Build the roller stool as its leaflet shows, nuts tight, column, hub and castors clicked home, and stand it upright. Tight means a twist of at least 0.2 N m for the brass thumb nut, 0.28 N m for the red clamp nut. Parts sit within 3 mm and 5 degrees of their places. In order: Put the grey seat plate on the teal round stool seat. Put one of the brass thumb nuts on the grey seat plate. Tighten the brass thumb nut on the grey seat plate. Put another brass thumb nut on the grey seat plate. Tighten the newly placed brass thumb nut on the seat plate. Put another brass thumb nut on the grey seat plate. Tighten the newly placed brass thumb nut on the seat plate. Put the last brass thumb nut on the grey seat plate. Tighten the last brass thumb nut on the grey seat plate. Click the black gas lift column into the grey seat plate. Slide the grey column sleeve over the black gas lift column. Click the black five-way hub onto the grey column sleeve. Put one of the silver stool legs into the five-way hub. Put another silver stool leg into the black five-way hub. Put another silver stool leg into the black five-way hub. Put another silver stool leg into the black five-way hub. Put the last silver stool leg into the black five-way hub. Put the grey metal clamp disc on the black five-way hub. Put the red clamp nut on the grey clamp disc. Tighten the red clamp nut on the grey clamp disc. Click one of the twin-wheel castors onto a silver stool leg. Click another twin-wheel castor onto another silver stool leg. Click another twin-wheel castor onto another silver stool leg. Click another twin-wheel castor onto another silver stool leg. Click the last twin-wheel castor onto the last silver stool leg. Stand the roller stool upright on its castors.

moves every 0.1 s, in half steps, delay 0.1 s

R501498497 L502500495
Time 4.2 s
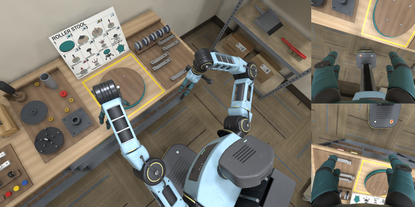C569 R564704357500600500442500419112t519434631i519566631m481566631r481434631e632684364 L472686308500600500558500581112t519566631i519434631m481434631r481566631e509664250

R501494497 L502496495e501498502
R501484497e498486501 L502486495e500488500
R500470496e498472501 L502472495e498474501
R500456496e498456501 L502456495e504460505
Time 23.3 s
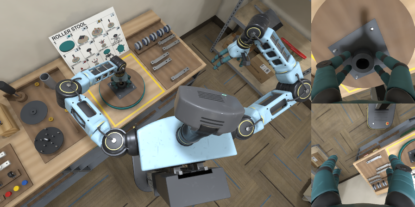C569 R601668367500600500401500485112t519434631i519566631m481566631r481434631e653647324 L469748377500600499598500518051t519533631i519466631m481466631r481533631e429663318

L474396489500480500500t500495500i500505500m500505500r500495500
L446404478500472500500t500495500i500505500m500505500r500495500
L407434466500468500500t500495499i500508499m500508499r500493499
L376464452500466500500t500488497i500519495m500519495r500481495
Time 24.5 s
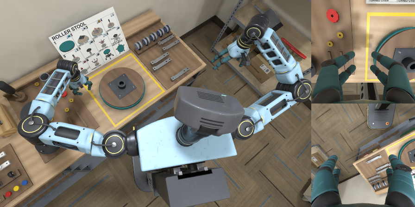C569 R600668367500600500401500485112t519434631i519566631m481566631r481434631e653647324 L412734355501600500575499566036t519526631i519474631m481474631r481526631e411660281

L396594459501466502500
L413608465499468503500
L441598476499476503500
L466574485
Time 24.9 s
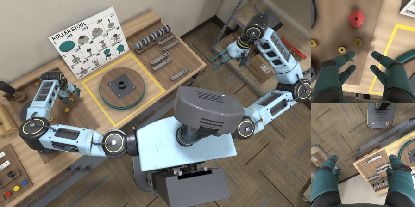C569 R600668367500600500401500485112t519434631i519566631m481566631r481434631e653647324 L397750349501600499561500579036t519526631i519474631m481474631r481526631e411663281

L486542493
L496520495
hold
hold
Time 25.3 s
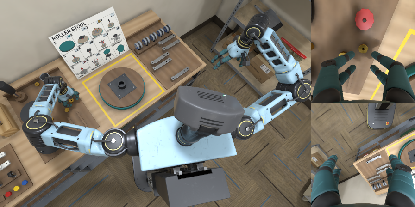C569 R600668367500600500401500485112t519434631i519566631m481566631r481434631e653647324 L395756349500600500560500580036t519526631i519474631m481474631r481526631e411665283

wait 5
L502498499
hold
hold
L502522499
L502542499
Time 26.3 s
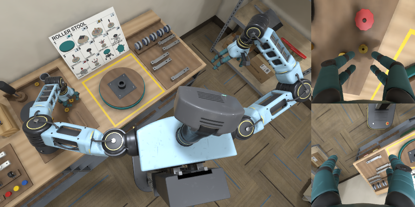C569 R600668367500600500401500485112t519434631i519566631m481566631r481434631e653647324 L395757349500600500560500580036t519526631i519474631m481474631r481526631e411665283

L502550499
L502542499
L502526499
hold
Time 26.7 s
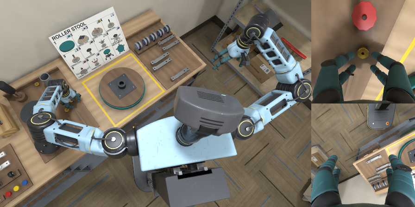C569 R600668367500600500401500485112t519434631i519566631m481566631r481434631e653647324 L395764349500600500560500580036t519526631i519474631m481474631r481526631e412667287

hold
Lt500494500i500506500m500506500r500494500
Lt500495500i500505500m500504500r500496500
Lt500496499i500507498m500507498r500493498
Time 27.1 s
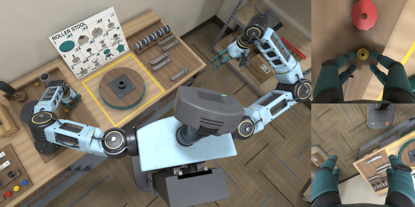C569 R600668367500600500401500485112t519434631i519566631m481566631r481434631e653647324 L395765349500600500560500580031t519523631i519476631m481476631r481523631e412667287

Lt500496500i500504500m500505500r500495500
Lt500496500i500505500m500505500r500495500
hold
Lt500501500i500499500m500504500r500496500
